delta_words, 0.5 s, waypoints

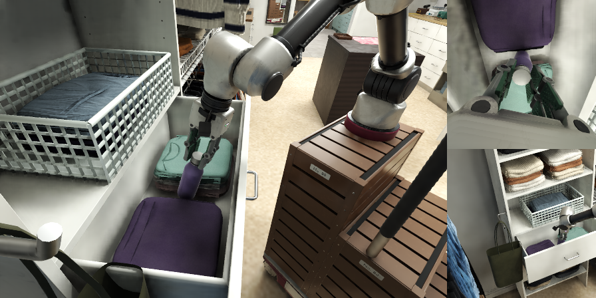R -52 362 462, -27 96 3, -86 -26 45, 31. Camera 1321, 2 59 80, 100 -3 0

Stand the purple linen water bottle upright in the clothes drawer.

R left 42 down 26 away 4 tipnear 2 tipright 15 close 31
